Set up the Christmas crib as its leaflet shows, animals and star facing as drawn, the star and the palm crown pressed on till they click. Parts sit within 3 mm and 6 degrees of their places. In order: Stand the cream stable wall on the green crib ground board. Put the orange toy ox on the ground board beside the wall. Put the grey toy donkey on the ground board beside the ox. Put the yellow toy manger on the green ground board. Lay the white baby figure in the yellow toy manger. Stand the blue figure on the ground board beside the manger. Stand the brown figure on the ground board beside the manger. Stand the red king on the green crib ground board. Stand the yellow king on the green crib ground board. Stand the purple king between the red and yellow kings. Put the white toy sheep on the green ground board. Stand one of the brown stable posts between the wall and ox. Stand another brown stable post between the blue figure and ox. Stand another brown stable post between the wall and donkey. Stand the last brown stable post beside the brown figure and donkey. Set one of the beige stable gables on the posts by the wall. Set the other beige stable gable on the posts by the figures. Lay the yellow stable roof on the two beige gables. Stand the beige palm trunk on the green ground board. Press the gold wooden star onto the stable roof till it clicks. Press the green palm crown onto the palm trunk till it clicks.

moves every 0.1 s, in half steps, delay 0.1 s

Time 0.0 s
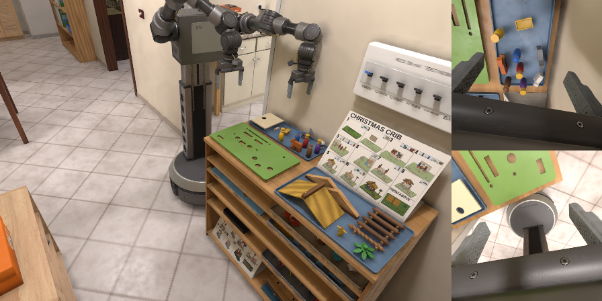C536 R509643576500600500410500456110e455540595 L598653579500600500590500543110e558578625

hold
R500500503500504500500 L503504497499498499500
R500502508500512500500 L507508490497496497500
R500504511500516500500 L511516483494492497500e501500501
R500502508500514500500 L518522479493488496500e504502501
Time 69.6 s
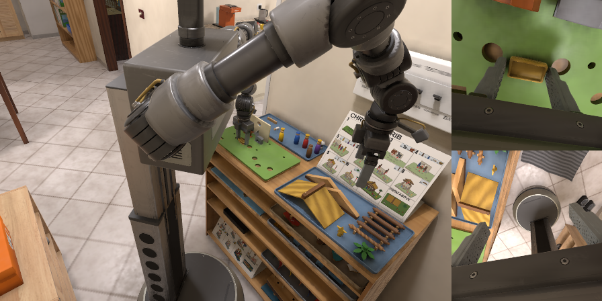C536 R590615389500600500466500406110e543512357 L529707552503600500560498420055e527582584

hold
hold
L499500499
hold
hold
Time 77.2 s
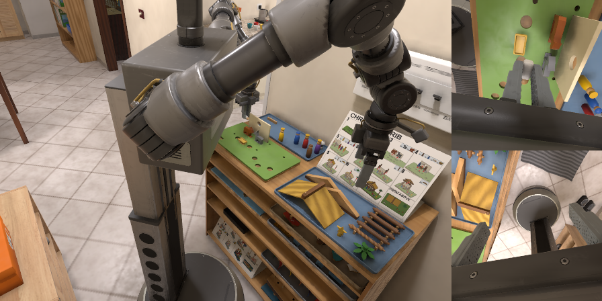C536 R590615389500600500466500406110e543512357 L530676555500600500582500557013e501562588

L497604500
L499582499e582550488
L499556493
L499532493500500500500
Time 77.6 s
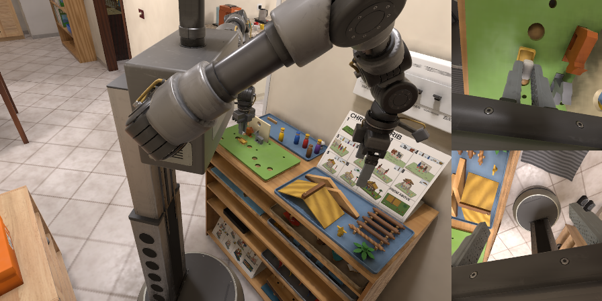C536 R591615390500600500466500406110e543512357 L528697555500600500579500561013e517574587

L500514497
hold
hold
hold
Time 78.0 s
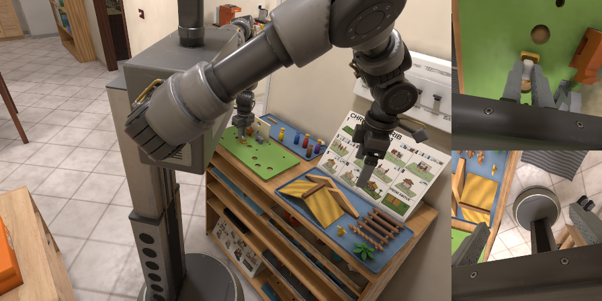C536 R590615389500600500466500406110e543512357 L528702554500600500579500561013e522577586

L501498499
L501502499
L503506497
L504510499
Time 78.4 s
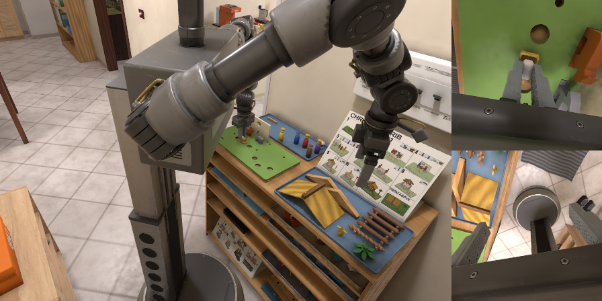C536 R591615389500600500466500406110e543512357 L528702554500600500579500561013e522577586

L503512500
L500512500
hold
L500502500
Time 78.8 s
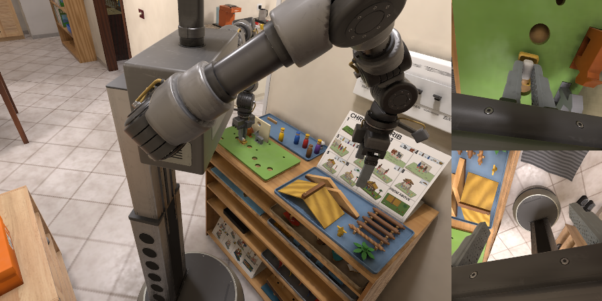C536 R591615389500600500466500406110e543512357 L529704554500600500579501561013e524579585

L500502500
hold
hold
hold
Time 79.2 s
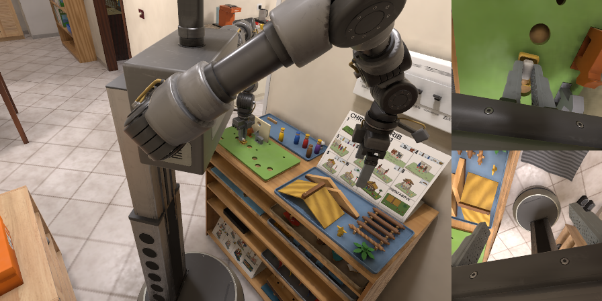C536 R590615389500600500466500406110e543512357 L529705554500600500579500561013e524579585

L500502500500500500508
hold
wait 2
L500496500
L500488500
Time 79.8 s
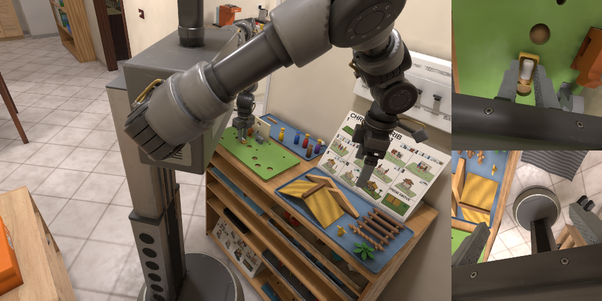C536 R590615389500600500466500406110e543512357 L529705554500600500579500561021e524579585

L499480499
L499480499
L499484499
hold
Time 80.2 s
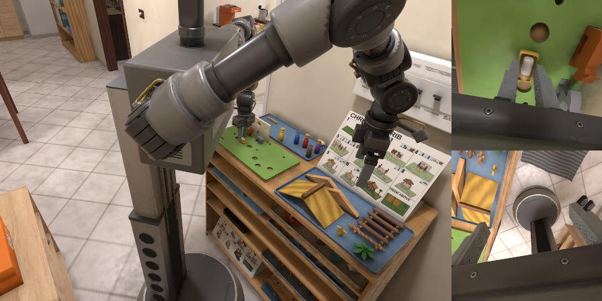C536 R591615389500600500466500406110e543512357 L529702554500600500579500561021e522577586

hold
hold
L503508503500502500500
L503514503500504500500
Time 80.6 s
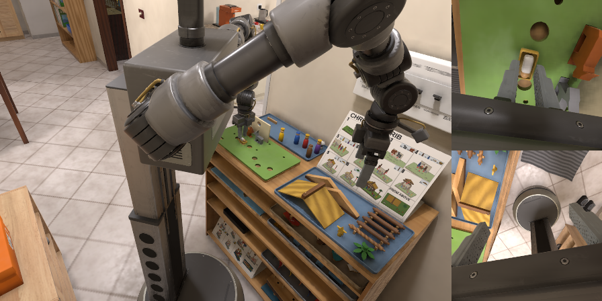C536 R591615389500600500466500406110e543512357 L529701553500600500579500561021e521576586

L500518503
L500516503
L500512503
hold
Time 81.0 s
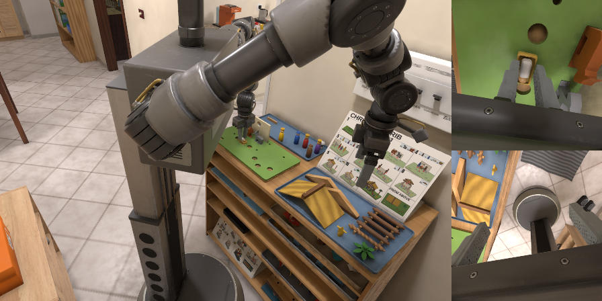C536 R591615389500600500466500406110e543512357 L529704554500600500580500559021e523578585

hold
L500498500500500500497
L500498500500500500496
hold
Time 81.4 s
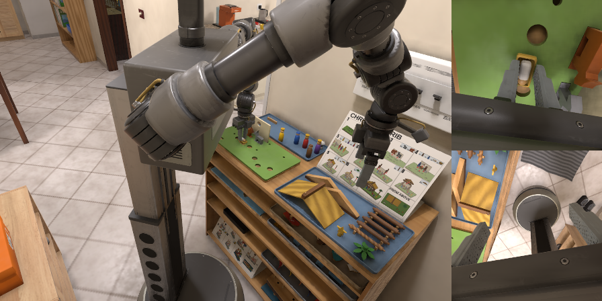C536 R591615389500600500466500406110e543512357 L529704554500600500580500559020e524579585

L500500500500500500497
hold
L499500499500500500497
hold
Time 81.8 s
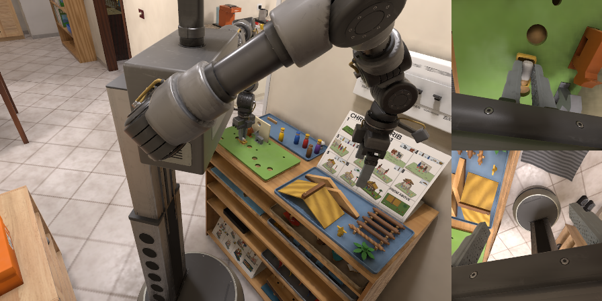C536 R591615389500600500466500406110e543512357 L529704554500600500580500559014e524579585

hold
hold
hold
L499494499
L497488500500498500500
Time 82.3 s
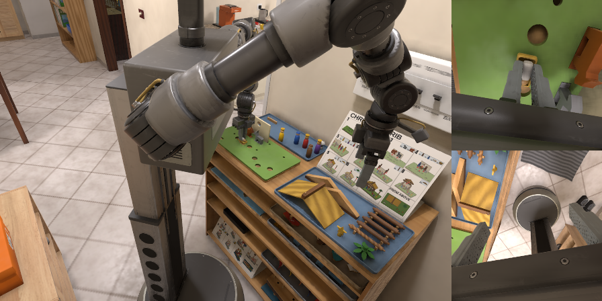C536 R591615389500600500466500406110e543512357 L529704554500600500580500559013e524579585

L497484500
L496486499
hold
L500496500
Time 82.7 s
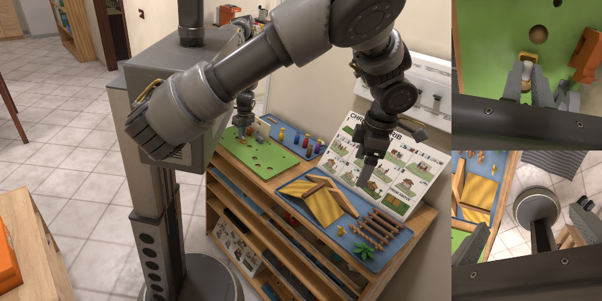C536 R590615389500600500466500406110e543512357 L528702554500600500580500560013e522577586

hold
hold
hold
L499506496
L500512494
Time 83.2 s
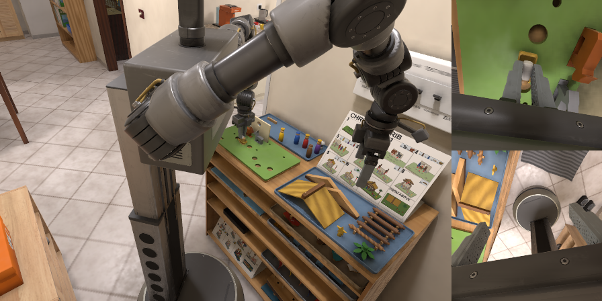C536 R591615389500600500466500406110e543512357 L528701554500600500580500560013e521576586

L499514496
L499512499
L499510499
hold
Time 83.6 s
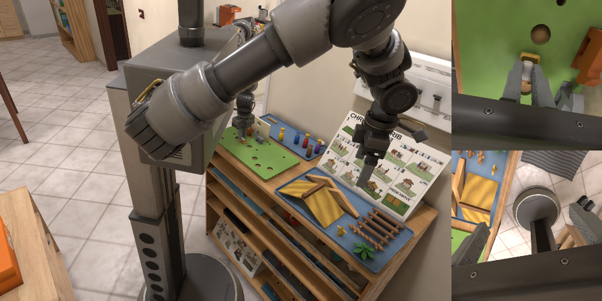C536 R591615389500600500466500406110e543512357 L528703554500600500580501560013e523579585

L500502500
hold
hold
hold
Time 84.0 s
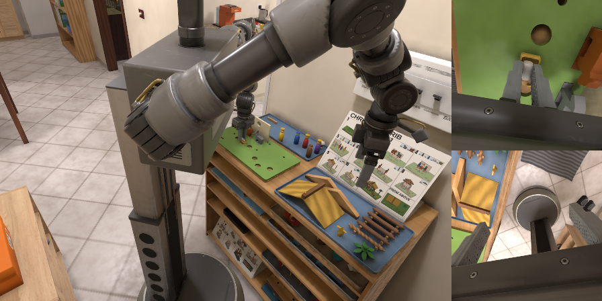C536 R590615389500600500466500406110e543512357 L528704553500600500580500560013e524579585

L500502500500500500508
hold
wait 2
L499496499
L497486500
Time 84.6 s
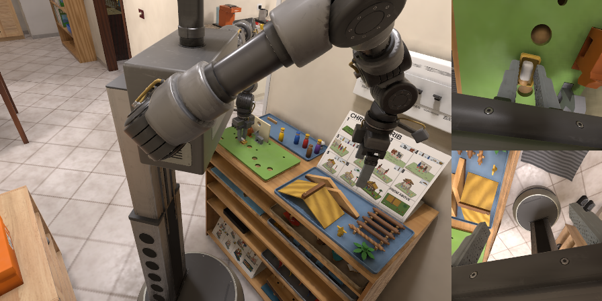C536 R590615389500600500466500406110e543512357 L528704553500600500580500560021e524579585

L497480500
L499482501
L500488500
L500494500
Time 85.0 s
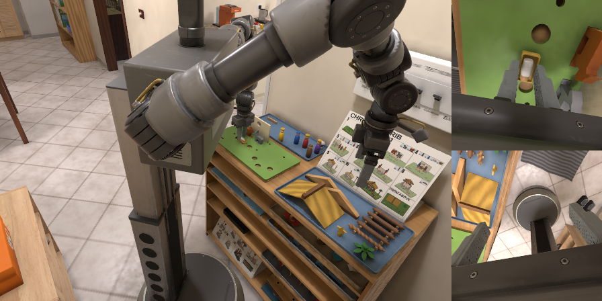C536 R590615389500600500466500406110e543512357 L528701554500600500580500560021e522577586

hold
hold
L500484500500500500523
L501464501
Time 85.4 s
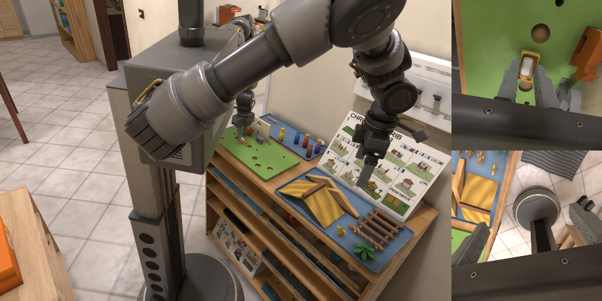C536 R591615389500600500466500406110e543512357 L528701553500600500580500560021e521576586

L506434500
L516414498
L545408500
L578420504
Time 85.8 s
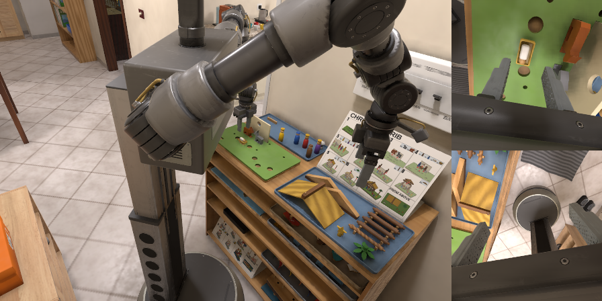C536 R590615389500600500466500406110e543512357 L530687554500600500580500560044e513568587

L608450507
L623478512
L630494510
L627496507
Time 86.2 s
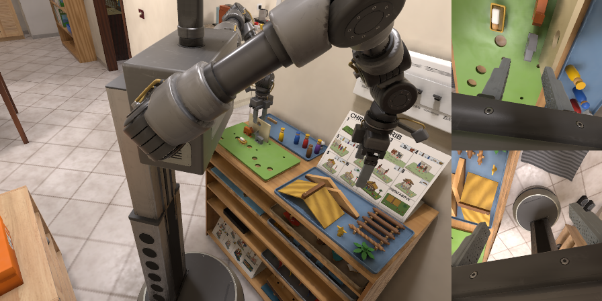C536 R590615389500600500466500406110e543512357 L551678556500600499580500560044e514567587

L627498507
L626502509
L627502510
L627502510
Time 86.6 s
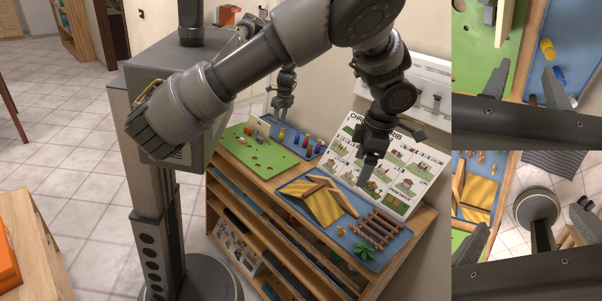C536 R590615389500600500466500406110e543512357 L577678559499600499580501560044e529576584

L619508507e583534458
L602522505e573530457
L565540502e555530464
L527556501e532528476
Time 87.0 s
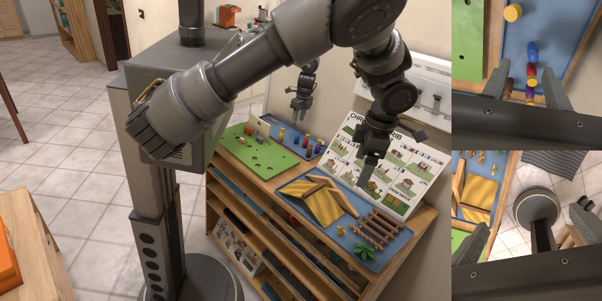C536 R591615389500600500466500406110e543512357 L598679561499600499580501560044e546583576

L504552501
L500534500
L500514500
L500506500501500499500
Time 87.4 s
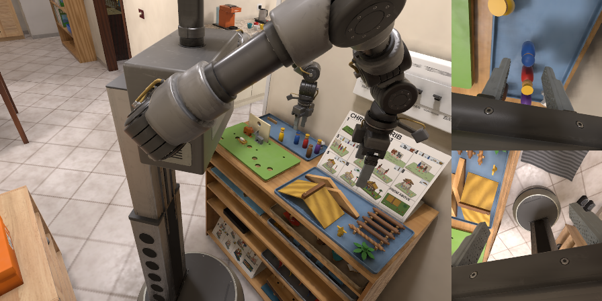C536 R590615389500600500466500406110e543512357 L601689561499600499580501560044e551588573

hold
hold
hold
L501512501
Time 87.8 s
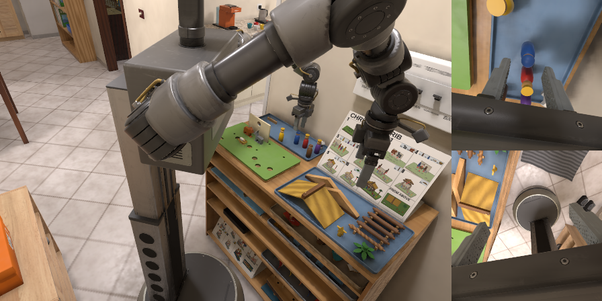C536 R591615389500600500466500406110e543512357 L601690561500600500580500560044e551588573

L504528501
L504554501
L501568501
L499568499
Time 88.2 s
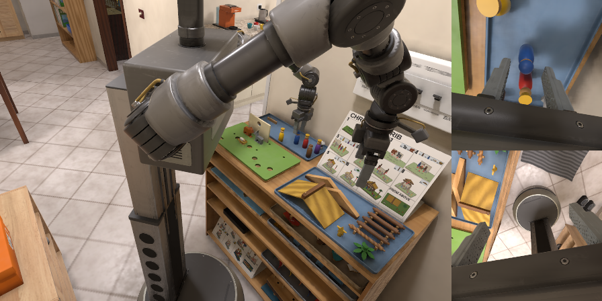C536 R590615389500600500466500406110e543512357 L602697561500600500580500560044e553591571

L499556496
L499540496
L499524499
L499510501
